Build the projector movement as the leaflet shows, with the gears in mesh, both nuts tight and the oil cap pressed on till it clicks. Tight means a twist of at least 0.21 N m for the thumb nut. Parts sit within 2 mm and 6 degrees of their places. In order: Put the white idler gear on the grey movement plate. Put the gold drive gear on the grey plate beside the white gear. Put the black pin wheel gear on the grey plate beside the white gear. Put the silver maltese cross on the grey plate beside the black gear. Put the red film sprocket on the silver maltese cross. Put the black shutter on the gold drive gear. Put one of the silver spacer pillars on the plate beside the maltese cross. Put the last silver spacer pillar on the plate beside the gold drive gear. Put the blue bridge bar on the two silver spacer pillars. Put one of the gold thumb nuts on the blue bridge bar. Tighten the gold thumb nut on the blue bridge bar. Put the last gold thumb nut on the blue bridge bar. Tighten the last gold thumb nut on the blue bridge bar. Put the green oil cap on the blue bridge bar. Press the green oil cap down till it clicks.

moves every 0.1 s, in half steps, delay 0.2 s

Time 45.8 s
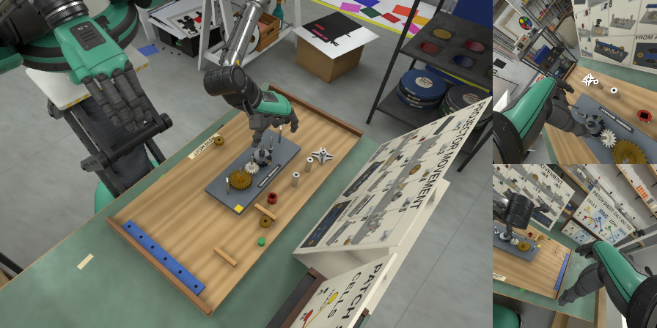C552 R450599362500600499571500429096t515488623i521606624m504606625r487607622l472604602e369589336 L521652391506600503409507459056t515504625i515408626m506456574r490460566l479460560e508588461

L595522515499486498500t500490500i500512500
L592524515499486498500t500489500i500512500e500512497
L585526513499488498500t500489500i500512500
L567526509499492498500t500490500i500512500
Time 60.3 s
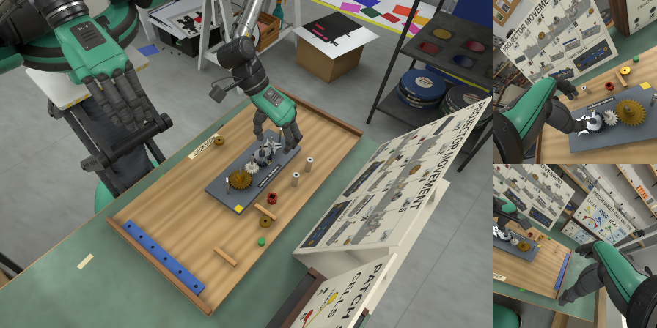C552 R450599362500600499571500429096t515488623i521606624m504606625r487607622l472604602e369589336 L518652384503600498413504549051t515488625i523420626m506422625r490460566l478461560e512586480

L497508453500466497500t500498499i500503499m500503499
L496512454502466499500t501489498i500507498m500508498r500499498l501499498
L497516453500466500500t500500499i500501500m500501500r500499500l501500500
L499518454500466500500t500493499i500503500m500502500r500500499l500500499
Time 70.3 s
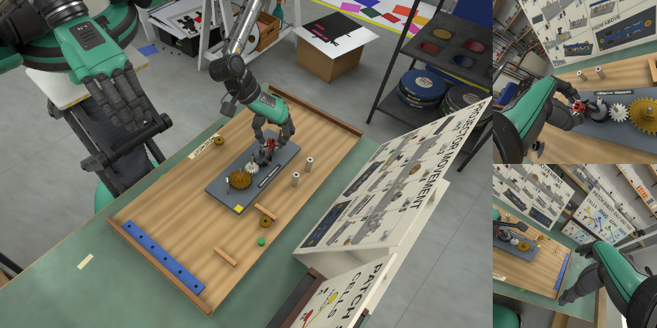C552 R450599362500600499571500429096t515488623i521606624m504606625r487607622l472604602e369589336 L518663396503600498401504514031t515477625i524430626m507431625r490460559l478461553e512589480

L500480500r499500507
L501468502r500500501
L502454512500494500500l500500501
L500440526500488500500r501500498
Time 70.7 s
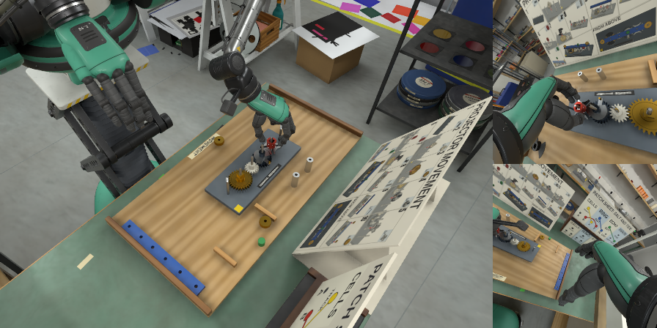C552 R450599362500600500571500429096t515488623i521606624m504606625r487607622l472604602e369590336 L518661396503600498401503514030t515476625i524431626m507431625r490460570l479461559e512589480

L502440543500478500500r500500498
L502458563500468500500r500500498e498480533
L504478574503462500500r500500498
L504492577503460500500
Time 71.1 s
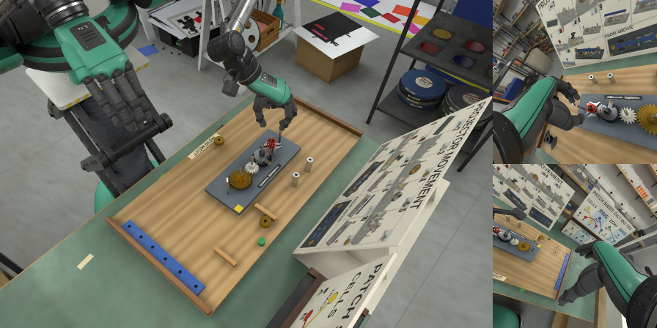C552 R450599362500600500571500429096t515488623i521606624m504606625r487607622l472604602e369589336 L518650401503600497400504505030t515476625i524431626m507431625r490460568l479461560e512585485

L504502577503460500500
L505510576503458500500
L507518577503458500500
L505522579503460500500
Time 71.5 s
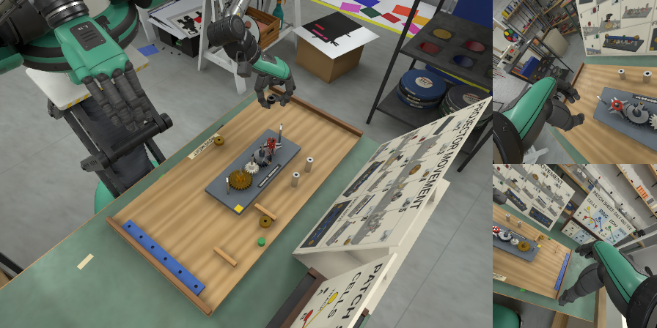C552 R450599362500600500571500429096t515488623i521606624m504606625r487607622l472604602e369590336 L519647417504600499403504478030t515476625i524431626m507431625r490460567l479461560e512585493

L505526579501460502500
L504530577501460502500
L503538573503462500500e493514539
L502546566503466500500
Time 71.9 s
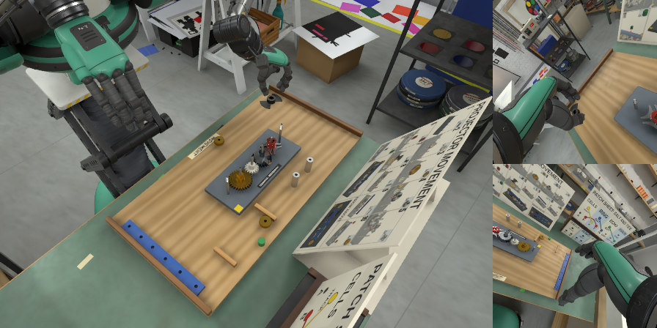C552 R450599362500600500571500429096t515488623i521606624m504606625r487607622l472604602e369590336 L520651433503600501413503450030t515476625i524431626m507431625r490460567l479461560e511588502

L504546549502474499500
L503542529500484500500
L500530513
hold
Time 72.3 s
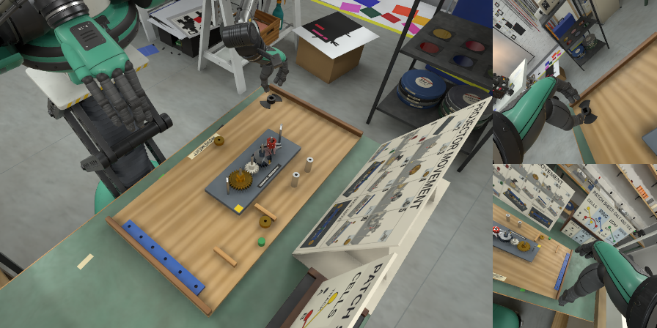C552 R450599362500600499571500429096t515488623i521606624m504606625r487607622l472604602e369589336 L521660447503600502428504431030t515476625i524431626m507431625r490460567l479461560e510592509

hold
L500498500
hold
hold
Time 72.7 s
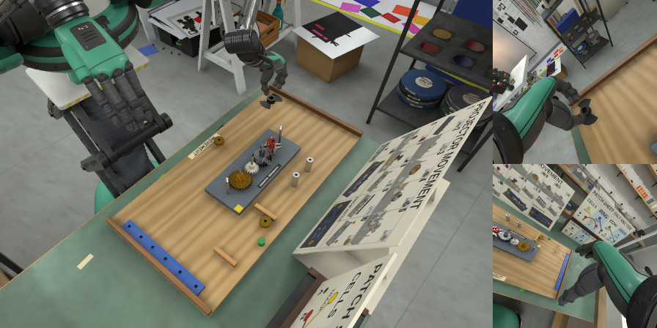C552 R450599362500600499571500429096t515488623i521606624m504606625r487607622l472604602e369589336 L521664448503600502430504429030t515476625i524431626m507431625r490460567l479461560e510594510

hold
L500512500
L500526500503500500500
L500534500
L500534500
L499528498
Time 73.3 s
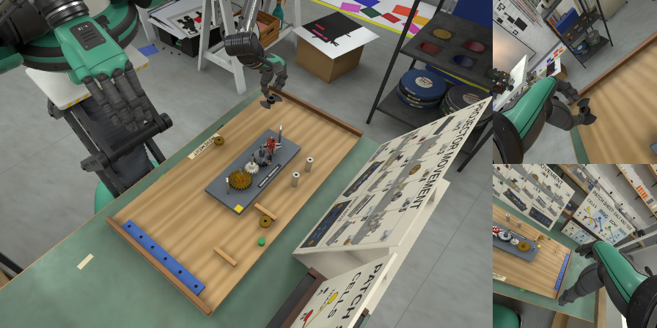C552 R450599362500600499571500429096t515488623i521606624m504606625r487607622l472604602e369589336 L521667448503600503430504429030t515476625i524431626m507431625r490460567l479461560e510594509

L498520501
hold
L500502500
L500500500
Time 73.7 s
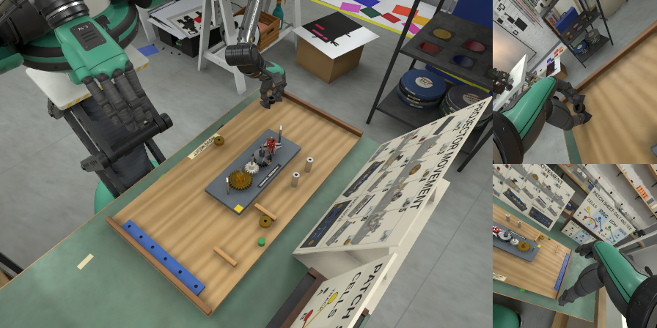C552 R450599362500600499571500429096t515488623i521606624m504606625r487607622l472604602e369589336 L521673448503600504430504429030t515476625i524431626m507431625r490460567l479461560e511596507

hold
Lt500497500i500504500m500503500
Lt500495500i500507500m500505500
Lt500495500m500505500
Lt499495500i500507500m500505500
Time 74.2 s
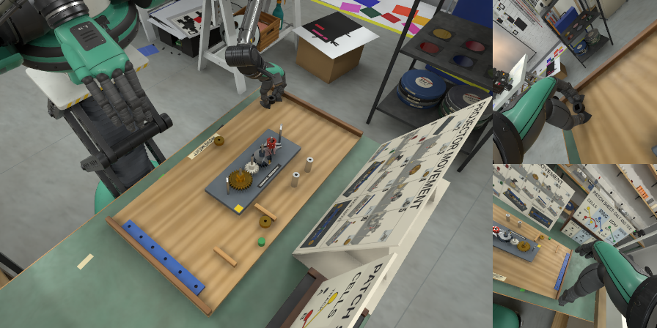C552 R450599362500600499571500429096t515488623i521606624m504606625r487607622l472604602e369589336 L521673448503600503430504429027t515475625i524433626m507432625r490460567l479461560e511596507

Lt499500500i500502499m500505500
Lt500499500i500503499m500501500
Lt501493498i499504498m500502498r500500499l500500499
Lt501488497i499506499m500503498r500500497l500500497
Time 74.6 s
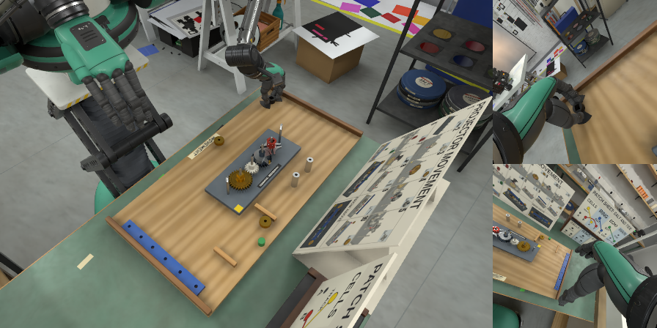C552 R450599362500600499571500429096t515488623i521606624m504606625r487607622l472604602e369589336 L521673449503600503430504429021t515473625i524437626m507437626r490460567l479461560e511596507

hold
Lt501490498r500500497l501500497
Li499506498r500500497l501499498
Lr500500497l501499498
Lr500500497l500500498
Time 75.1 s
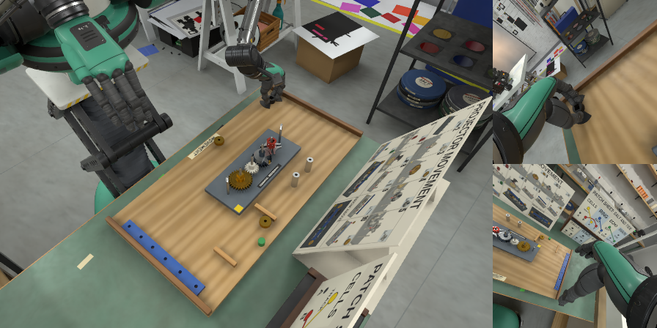C552 R450599362500600499571500429096t515488623i521606624m504606625r487607622l472604602e369589336 L521673449503600503430504429019t515472624i524438626m507437625r490460564l479461557e511596507

Lt501490497r500500497l500500498
L500494500m499504498l500500498
L499486498t502489497r500499497l500499498
L498476494500502500500l500499498e500486497
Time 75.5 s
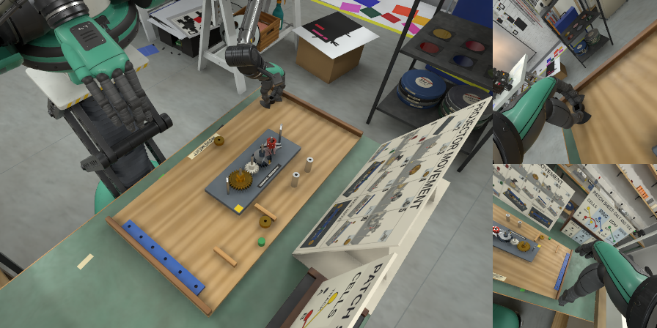C552 R450599362500600499571500429096t515488623i521606624m504606625r487607622l472604602e369589336 L521673449503600503430504429019t515472625i524438626m507437625r490460560l479460554e511596507

L495468488500506500500i499506498m500504499
L489460468500518500500i499507498r500499499l500499499
L483456444500532500500
L476456421500546500500t501488497r499499499
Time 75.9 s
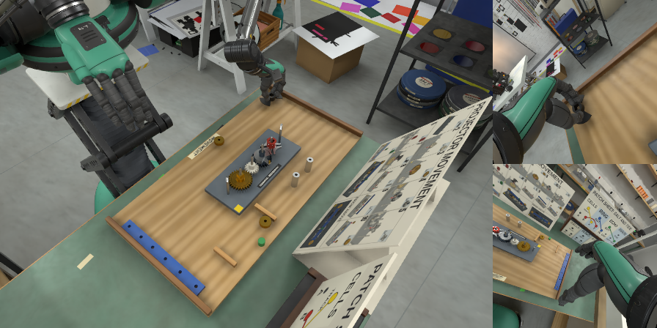C552 R450599362500600499571500429096t515488623i521606624m504606625r487607622l472604602e369589336 L521669447503600503428504430018t515471624i524438626m506437625r490459557l478459552e511594507

L472458404500554500500m500505498r499499499
L469464396500558500500i498507498e506472435
L469468396500560500500t502488497r500498499e504472442
L469470396498560501500e500478443
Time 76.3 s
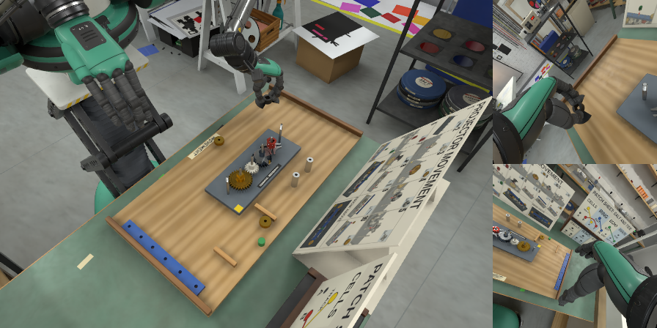C552 R450599362500600499571500429096t515488623i521606624m504606625r487607622l472604602e369589336 L516660432503600502411504455018t515471624i525438626m506437625r490458556l478458551e512591498

L468474395498560501500e499482449
L468474392497562500500e495482447
L468476392497562500500e495484453
L466480393498562501500e493488454
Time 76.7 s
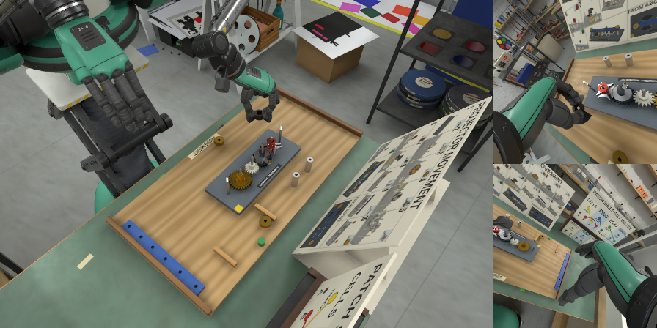C552 R450599362500600499571500429096t515488623i521606624m504606625r487607622l472604602e369590336 L510654410504600501400504497018t515471624i524438626m506437625r490457556l478458551e512585485

L468484395498562501500e491494451
L469492399497558500500e492498455
L473504411497552500500e493508459
L483518436497538500500e496512473
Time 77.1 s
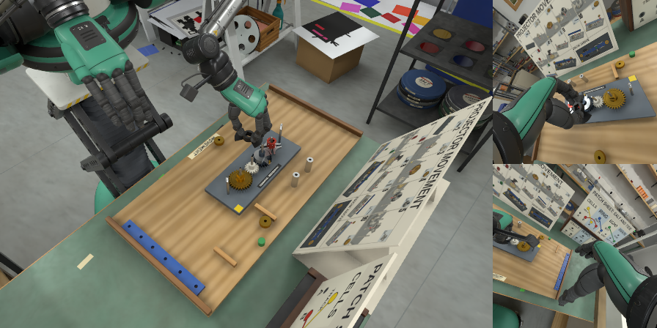C552 R450599362500600499571500429096t515488623i521606624m504606625r487607622l472604602e369589336 L503650387504600500409503541018t515471624i524438626m506437625r490457556l478458551e511583474

L492526462498522501500e498514481
L497520484498510501500e501510494
Le500506497
hold
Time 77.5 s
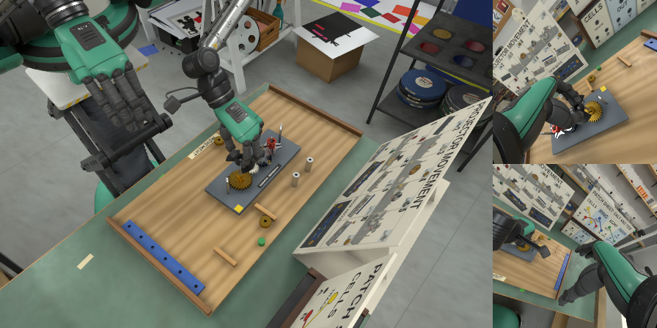C552 R450599362500600499571500429096t515488623i521606624m504606625r487607622l472604602e369589336 L498652372504600499424504565018t515471624i524438626m506437625r490457556l478458551e509584467

hold
hold
hold
hold
L501508502496500501500
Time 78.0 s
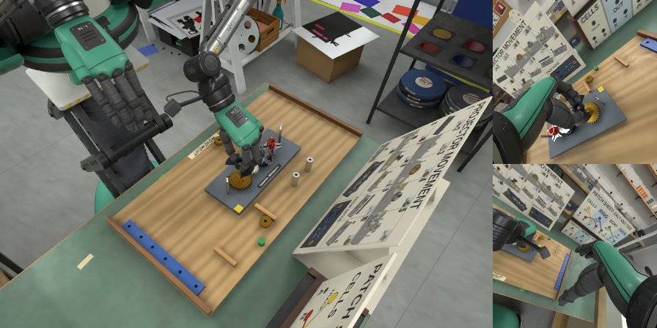C552 R450599362500600499571500429096t515488623i521606624m504606625r487607622l472604602e369590336 L498653372503600498425504566018t515471624i524438626m506437625r490457556l478458551e509585467

L503516500493500504500
L503522500494500505500
L500522500
L500522500
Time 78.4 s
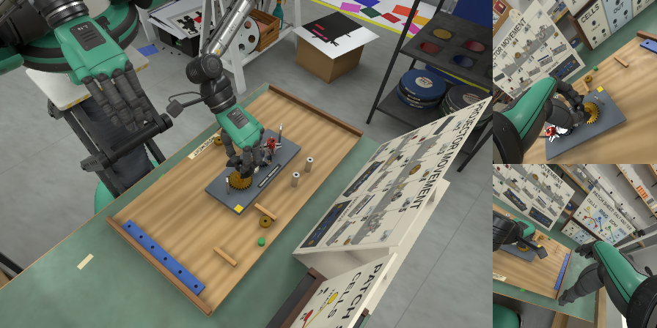C552 R450599362500600499571500429096t515488623i521606624m504606625r487607622l472604602e369590336 L499656372501600495425504566018t515471624i524438626m506437625r490457556l478458551e510586468

L500520500
L500512500
hold
hold
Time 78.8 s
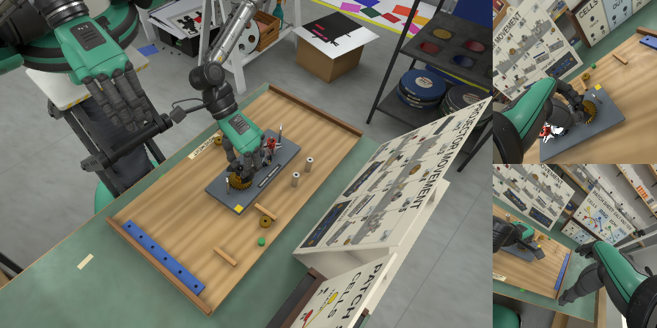C552 R450599362500600499571500429096t515488623i521606624m504606625r487607622l472604602e369590336 L499660372501600494425504566018t515471624i524438626m506437625r490457556l478458551e510589468

L498500501
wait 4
L498500501
L498502501
L500504500
L500504500
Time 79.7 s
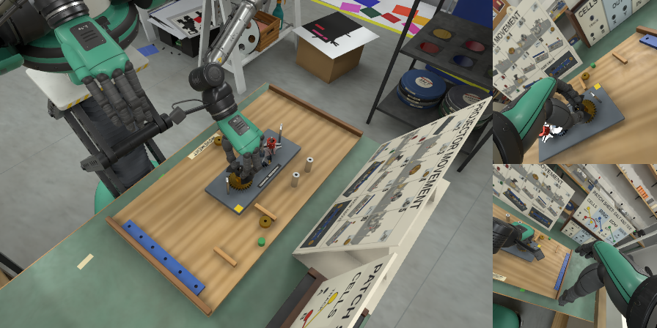C552 R450599362500600499571500429096t515488623i521606624m504606625r487607622l472604602e369590336 L499661372501600494425504566018t515471624i524438626m506437625r490457556l478458551e510589468

L499504498
L499506498
L500510500
L500510500
